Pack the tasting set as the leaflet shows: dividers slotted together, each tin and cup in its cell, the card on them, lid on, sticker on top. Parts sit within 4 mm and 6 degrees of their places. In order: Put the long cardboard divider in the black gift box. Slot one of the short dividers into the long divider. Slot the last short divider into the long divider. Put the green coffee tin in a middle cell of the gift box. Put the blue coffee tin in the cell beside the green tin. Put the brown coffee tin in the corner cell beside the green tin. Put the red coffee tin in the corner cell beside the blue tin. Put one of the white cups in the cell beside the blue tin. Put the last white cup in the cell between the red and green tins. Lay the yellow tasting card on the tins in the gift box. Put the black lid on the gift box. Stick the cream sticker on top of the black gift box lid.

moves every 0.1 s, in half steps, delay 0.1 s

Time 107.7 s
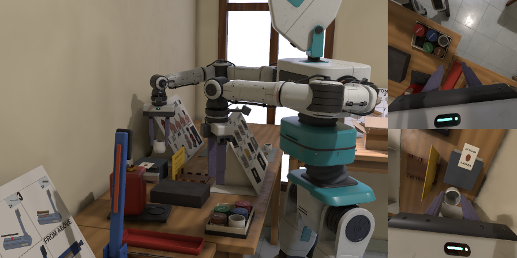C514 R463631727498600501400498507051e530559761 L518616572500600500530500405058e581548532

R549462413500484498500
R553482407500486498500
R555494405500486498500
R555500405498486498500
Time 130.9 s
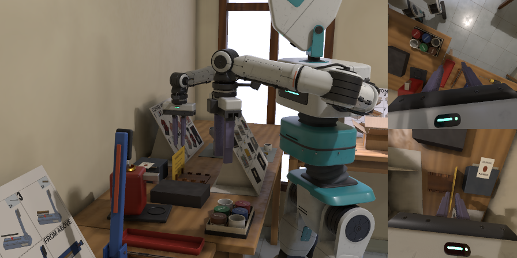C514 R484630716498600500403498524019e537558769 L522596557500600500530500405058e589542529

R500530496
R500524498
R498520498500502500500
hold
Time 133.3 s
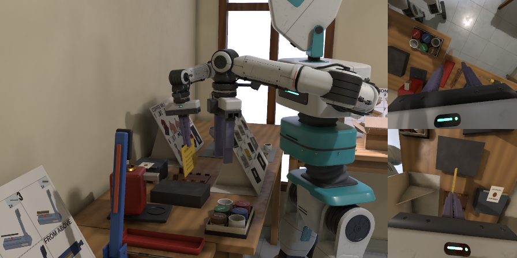C514 R495623686513599497404513524001e523555753 L522596557500600500530500405058e589542529

R544502397495500486500
R544504397495500486500e470504432
R542500395495500484500e471502422
R540498394495500484500
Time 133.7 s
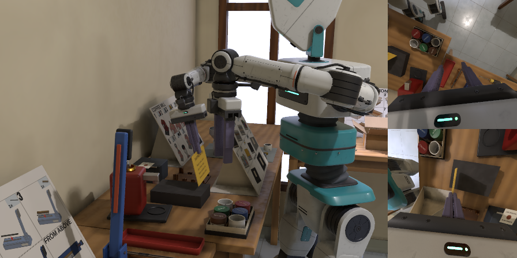C514 R505624663524597494406525524001e515556737 L522596557500600500530500405058e589542529

R540498396495500486500
R540496398493500486500
R542494399493500486500
R542496399495500486500
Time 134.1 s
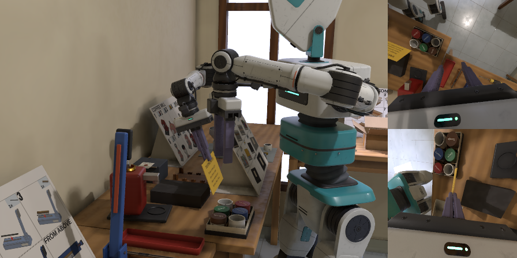C514 R514623640536593492410537523001e511558718 L522596557500600500530500405058e589542529

R544498395495500486500
R542498393495500486500
R540502398495500486500
R537506408495500488500
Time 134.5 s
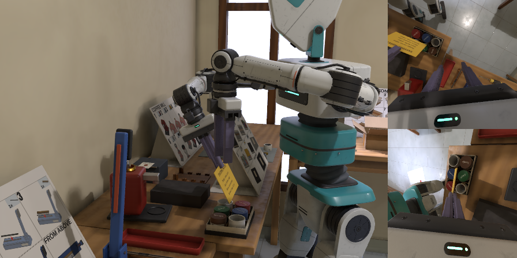C514 R524623617546588489414547521001e512562697 L522596557500600500530500405058e589542529

R523520441496502492500
R510530473
R502522494
R498508500498500500500
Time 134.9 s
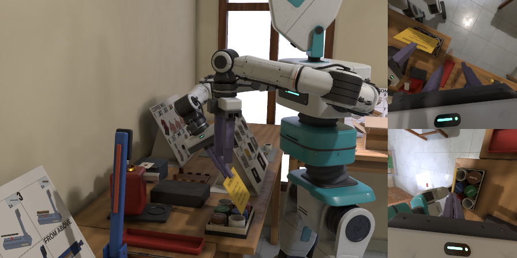C514 R529626603552585487418553521001e515566684 L522596557500600500530500405058e589542529

R498502500
hold
hold
hold
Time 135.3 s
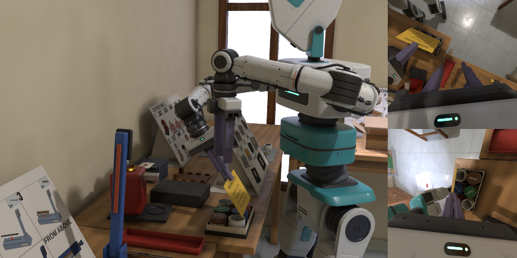C514 R529628603552585487418553520001e515567684 L522596557500600500530500405058e589542529

R500508500
R500516500
R500516500
R500512500500500500529
hold
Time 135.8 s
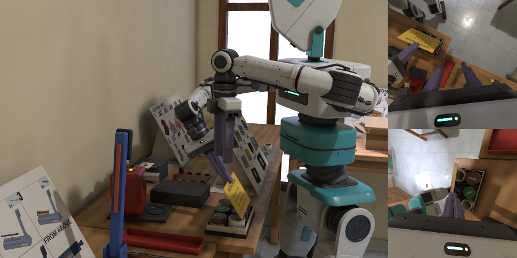C514 R529630603552585487418553520001e516568684 L522596557500600500530500405058e589542529

hold
hold
hold
hold
